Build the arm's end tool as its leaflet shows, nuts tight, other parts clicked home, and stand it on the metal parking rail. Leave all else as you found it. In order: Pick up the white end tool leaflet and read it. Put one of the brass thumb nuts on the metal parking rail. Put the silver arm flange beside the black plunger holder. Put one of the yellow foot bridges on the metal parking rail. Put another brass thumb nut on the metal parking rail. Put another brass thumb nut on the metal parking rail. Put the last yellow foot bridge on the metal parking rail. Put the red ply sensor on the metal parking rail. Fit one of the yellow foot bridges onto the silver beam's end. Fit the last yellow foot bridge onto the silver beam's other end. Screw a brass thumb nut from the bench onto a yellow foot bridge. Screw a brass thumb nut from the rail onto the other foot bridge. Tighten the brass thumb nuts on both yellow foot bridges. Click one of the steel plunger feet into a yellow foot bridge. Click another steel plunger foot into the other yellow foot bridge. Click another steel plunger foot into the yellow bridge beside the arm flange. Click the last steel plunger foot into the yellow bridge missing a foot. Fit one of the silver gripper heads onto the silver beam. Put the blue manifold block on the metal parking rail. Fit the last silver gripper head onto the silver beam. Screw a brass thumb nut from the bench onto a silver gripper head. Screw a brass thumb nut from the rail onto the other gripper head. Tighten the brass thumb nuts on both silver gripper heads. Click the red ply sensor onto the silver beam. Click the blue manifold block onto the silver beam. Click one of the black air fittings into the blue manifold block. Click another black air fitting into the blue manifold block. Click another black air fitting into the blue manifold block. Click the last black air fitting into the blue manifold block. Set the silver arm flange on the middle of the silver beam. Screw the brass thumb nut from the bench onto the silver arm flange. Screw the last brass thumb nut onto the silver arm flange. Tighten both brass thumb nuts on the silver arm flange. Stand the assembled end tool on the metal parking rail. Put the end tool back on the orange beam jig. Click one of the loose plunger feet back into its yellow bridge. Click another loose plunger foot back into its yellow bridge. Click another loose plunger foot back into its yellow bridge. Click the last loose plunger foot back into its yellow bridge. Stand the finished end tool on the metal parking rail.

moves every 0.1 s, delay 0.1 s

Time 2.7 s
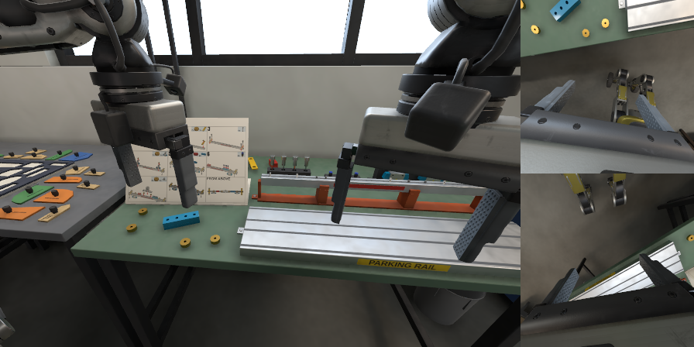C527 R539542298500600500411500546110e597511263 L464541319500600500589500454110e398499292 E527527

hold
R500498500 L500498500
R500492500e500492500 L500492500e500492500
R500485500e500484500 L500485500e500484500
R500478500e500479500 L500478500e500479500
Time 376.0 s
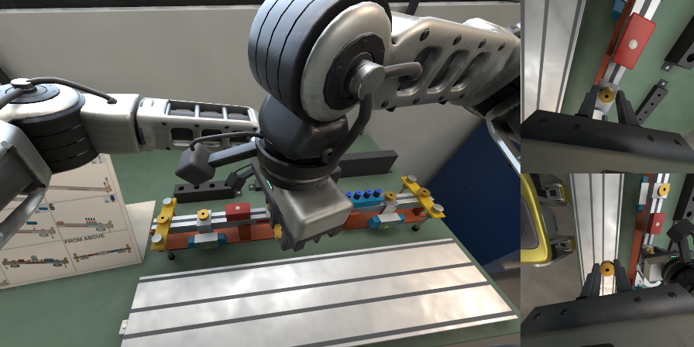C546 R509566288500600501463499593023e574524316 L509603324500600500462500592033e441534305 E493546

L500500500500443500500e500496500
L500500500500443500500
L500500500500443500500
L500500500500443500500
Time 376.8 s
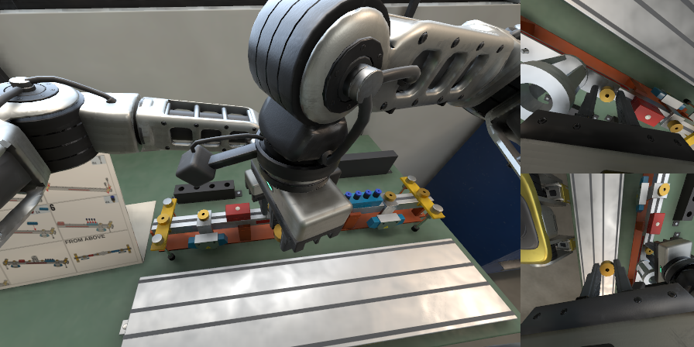C546 R509567288500600501463499593023e574524316 L509603324500600500413500451033e440534305 E493546

L500500500500443500500
L500500500500446500500
L500500500500466500500
L500500500499488500500
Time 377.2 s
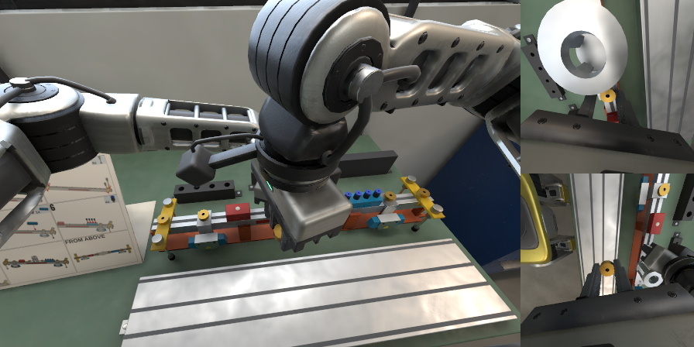C546 R509566288500600501463499593023e574524316 L509603324500600500473500404033e440534305 E493546

hold
L500500499500500500500
hold
L500500500
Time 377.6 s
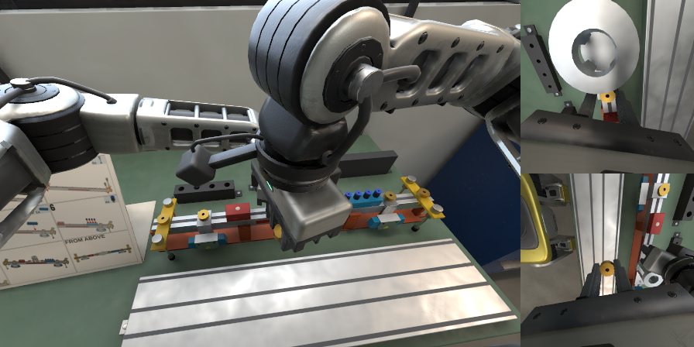C546 R509566288500600501463499593023e574524316 L509603324500600500477500403033e440534305 E493546

L500500501500500500467
hold
hold
hold
L500500500500504500500
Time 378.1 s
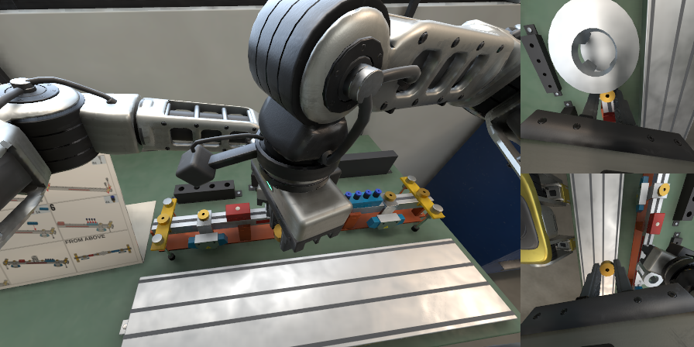C546 R509566288500600501463499593023e574524316 L509603324500600500477500403025e440534305 E493546

L500500500500524500500
L500500500500545500500
L500500500500555500500
L500500500500557500500
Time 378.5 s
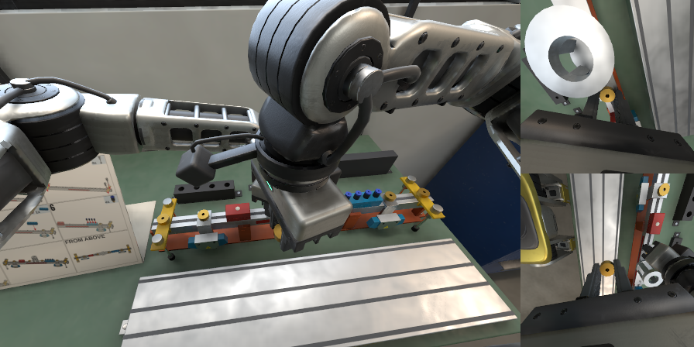C546 R509566288500600501463499593023e574524316 L509603324500600500446500416025e440534305 E493546

L500501500500557500500
L500501500500557500500
L500501500500557500500
L500501500500557500500
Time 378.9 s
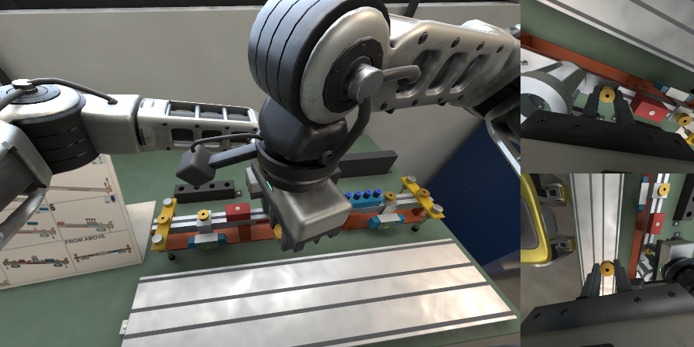C546 R509566288500600501463499593023e574524316 L509603324500600500401500484025e441535305 E493546

L499501500500557500500
L499501500500557500500
L499501500500557500500
L499501500500557500500
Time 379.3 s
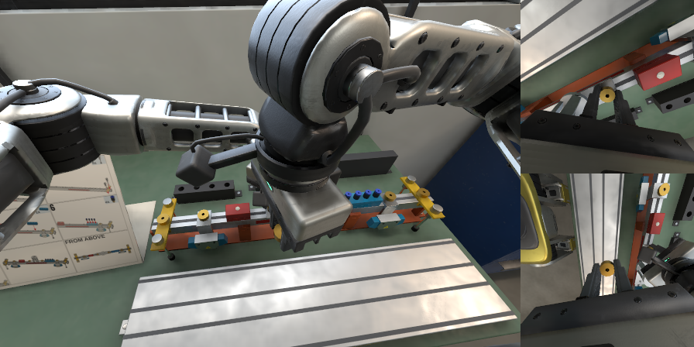C546 R509567288500600501463499593023e574524316 L509603324500600500422500563025e441535305 E493546

L499501500500557500500
L499501500500557500500
L499501500500558500500
L499501501500558500500
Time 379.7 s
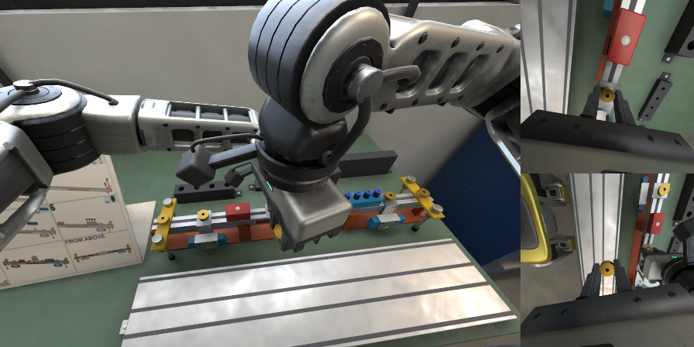C546 R509567288500600501463499593023e574524316 L509603324500600500495500600025e441535305 E493546

L499501501500557500500
L499501501500557500500
L499501501500557500500
L499501501500557500500
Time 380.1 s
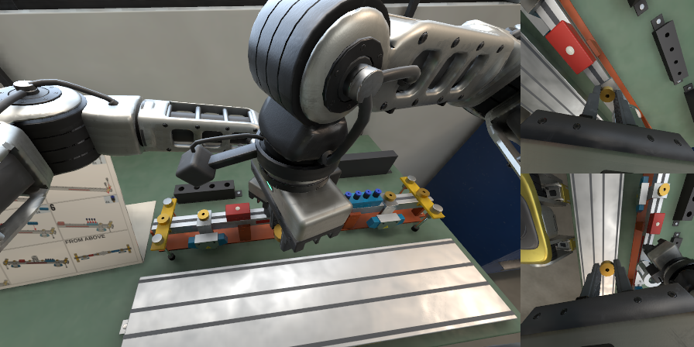C546 R509566288500600501463499593023e574524316 L509603324500600500572500570025e441535305 E493546

L499501501500557500500
L499501501500557500500
L499501501500557500500
L500501501500557500500
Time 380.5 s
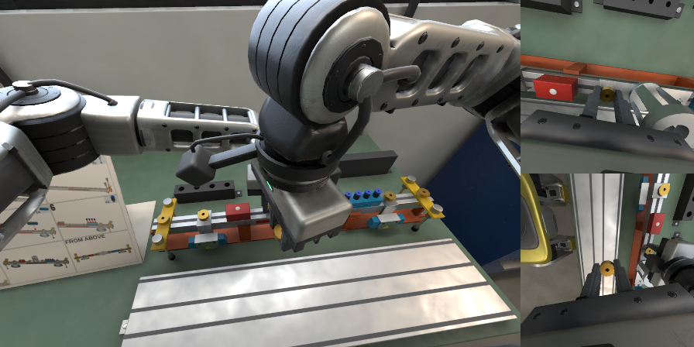C546 R509566288500600501463499593023e574524316 L509604323500600500600500493025e440535305 E493546

L500501501500557500500
L500501501500553500500
L500501501500534500500
L500501501500513500500
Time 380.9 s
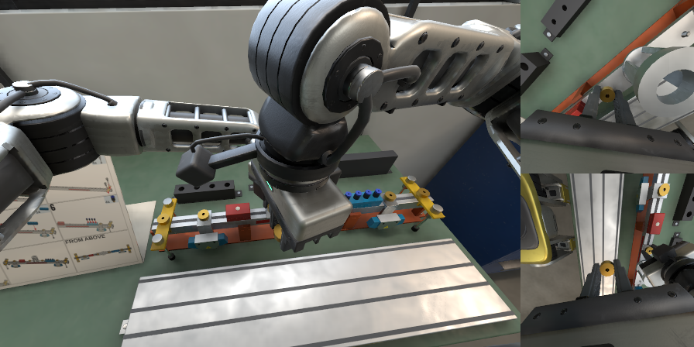C546 R509566288500600501463499593023e574524316 L509604324500600500563500422025e440535305 E493546

hold
hold
L500501501500499500514
L500501501500499500508
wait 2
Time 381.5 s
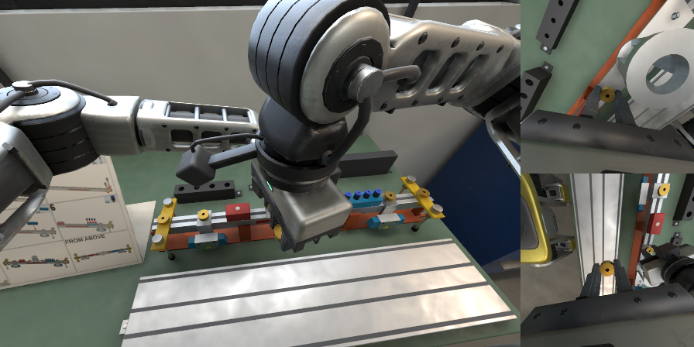C546 R509566288500600501463499593023e574524316 L509604324500600500553500415025e440535305 E493546

hold
hold
L501500500500496500500
L501499500500477500500
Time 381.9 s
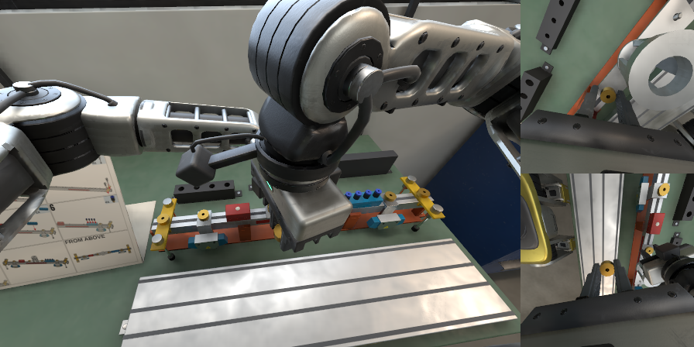C546 R509566288500600501463499593023e574524316 L509604324500600500554500416033e440535305 E493546

L500500500500456500500
L500500500500445500500e499496500
L500500500500443500500
L500499500500443500500
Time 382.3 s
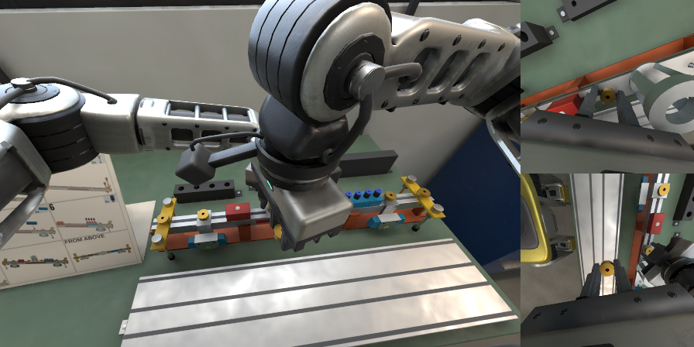C546 R509566288500600501463499593023e574524316 L509603324500600500589500455033e441534305 E493546

L500499500500443500500
L500500500500443500500
L500500500500443500500
L500500500500442500500
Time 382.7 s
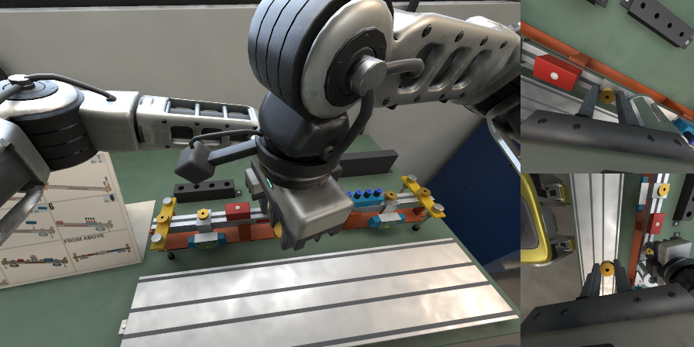C546 R509566288500600501463499593023e574524316 L509603324500600500589500546033e441533305 E493546

L500500500500442500500
L500500500500443500500
L500500500500443500500
L500500500500443500500
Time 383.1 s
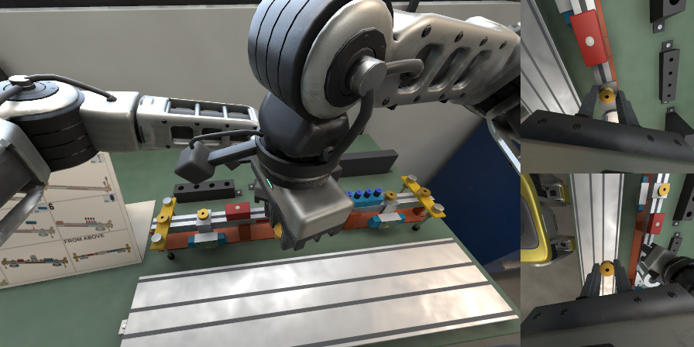C546 R509566288500600501463499593023e574524316 L509603324500600500524500597033e441534305 E493546

L500500500501443500500
L500500500501443500500
L500500500500443500500
L500500500500443500500
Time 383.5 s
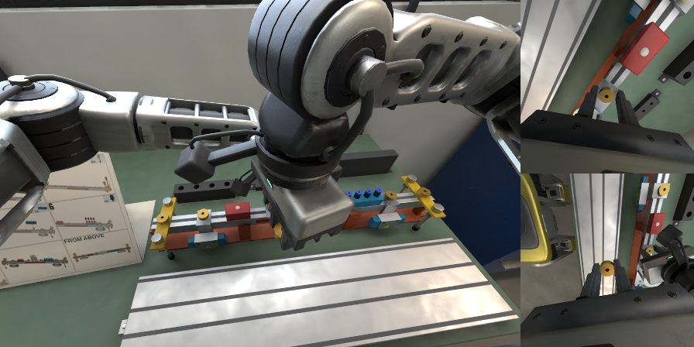C546 R509566288500600501463499593023e574524316 L509603324500600500443500582033e441534305 E493546

L500500500500443500500
L500500499500443500500
L500500500500443500500
L500500500500443500500
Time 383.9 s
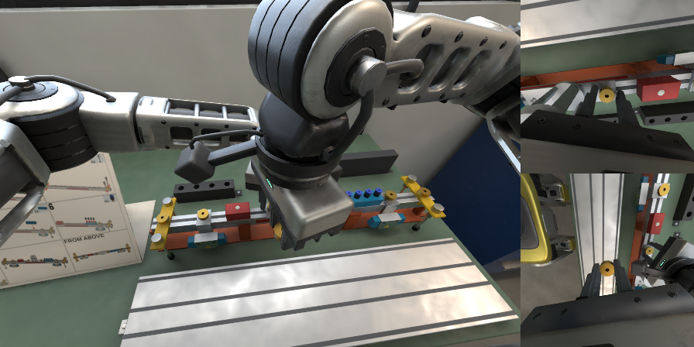C546 R509566288500600501463499593023e574524316 L509603324500600500401500513033e441534305 E493546

L500500500500443500500
L500500500500443500500e500496500
L500500500500443500500
L500500500500443500500
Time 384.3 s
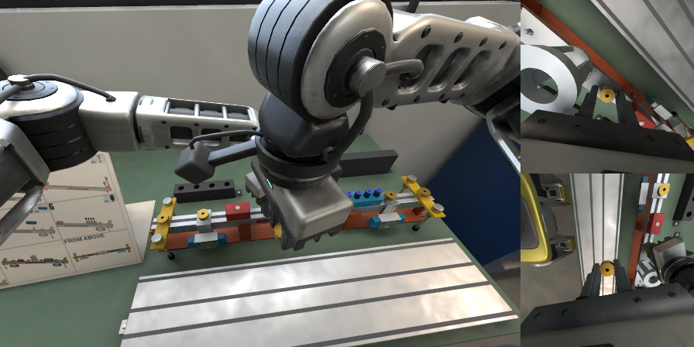C546 R509566288500600501463499593023e574524316 L509603324500600500425500434033e441534305 E493546

L500501500500447500500
L500500500500466500500
hold
L500500500500498500500
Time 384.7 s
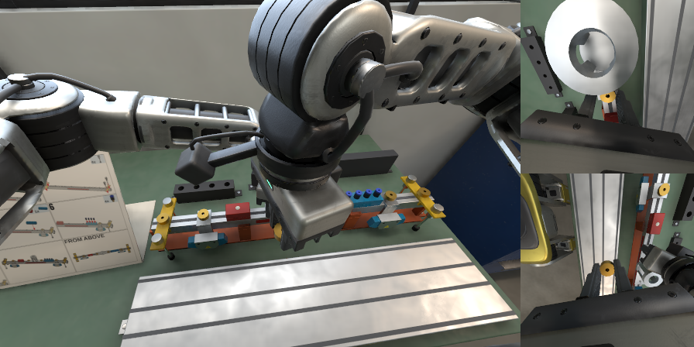C546 R509566288500600501463499593023e574524316 L509603324500600500476500403033e441533305 E493546

hold
hold
L500500500500500500467
hold
hold
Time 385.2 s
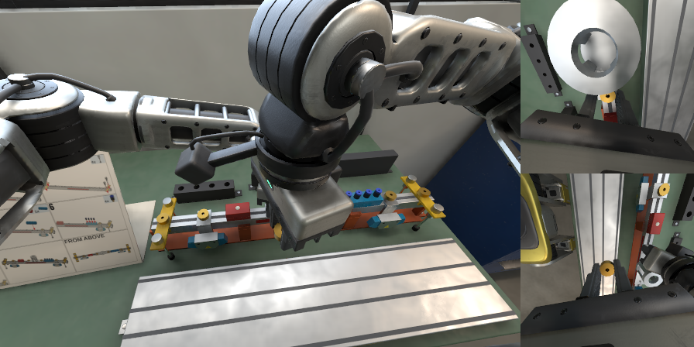C546 R509566288500600501463499593023e574524316 L509603324500600500477500403025e441533305 E493546

hold
L500500500500504500500
L500500500500524500500
L500500500500545500500
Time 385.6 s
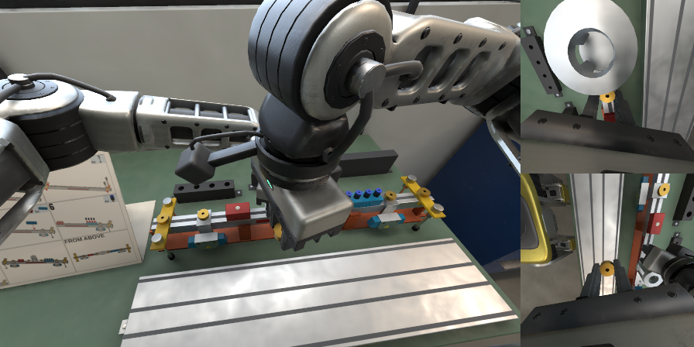C546 R509566288500600501463499593023e574524316 L509603324500600500475500403025e441533305 E493546

L500500500500555500500
L500500500500557500500
L500500500500557500500
L500500500500557500500
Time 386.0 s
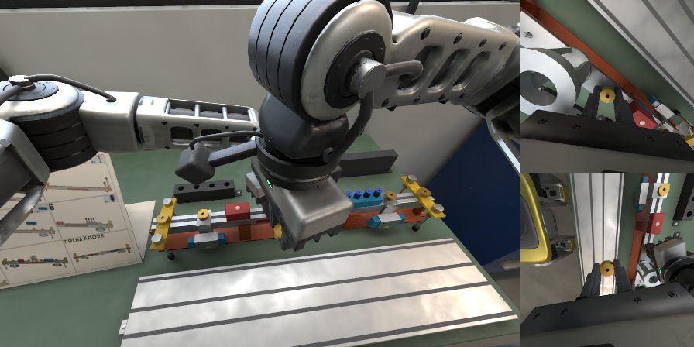C546 R509566288500600501463499593023e574524316 L509603324500600500411500454025e441534305 E493546

L500500500500557500500
L500500500500557500500
L499500500500557500500
L499500500500557500500
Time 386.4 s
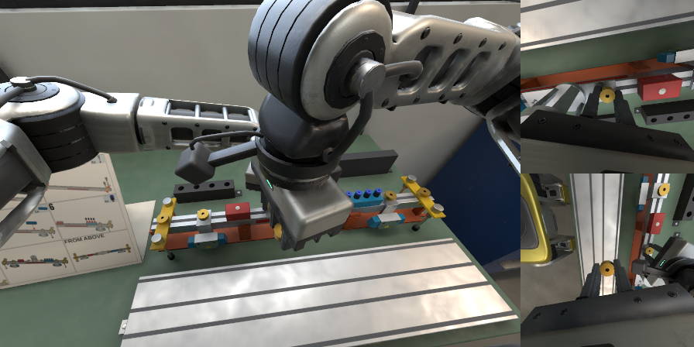C546 R509566288500600501463499593023e574524316 L509603324500600500403500526025e441534305 E493546

L499500500500557500500
L499500500500557500500
L499500500500557500500
L499500500500557500500
